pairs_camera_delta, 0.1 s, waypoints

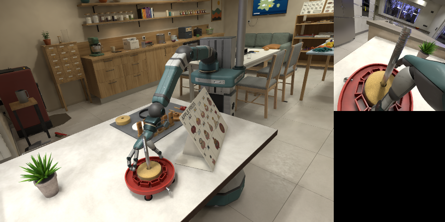R -85 226 858, 26 96 5, -86 26 -44, 96, tips 15 -22 118, 21 112 121, 4 116 120. Base. Camera 656, -9 -90 -42

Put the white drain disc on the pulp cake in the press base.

position x=-12 y=-71 z=-22 rotation rx=+0.1 ry=-0.3 rz=-0.1 thumb thumb_x=+0 thumb_y=+0 thumb_z=+0 index index_x=+0 index_y=+4 index_z=-3 middle middle_x=+0 middle_y=+0 middle_z=+0 | base forward=+0 left=+0 turn_left=+0.0
